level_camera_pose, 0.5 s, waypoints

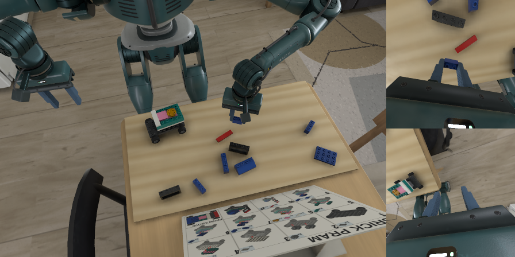R -368 511 393, 0 100 0, -99 0 -16, 50. L 120 677 431, 0 100 0, -96 0 27, 30. Base. Camera 752, -4 86 50, 100 4 0
R408628348500600500401500484050 L530669358500600500404500527030 B500500500

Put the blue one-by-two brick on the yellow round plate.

L501659362500600500433500574019
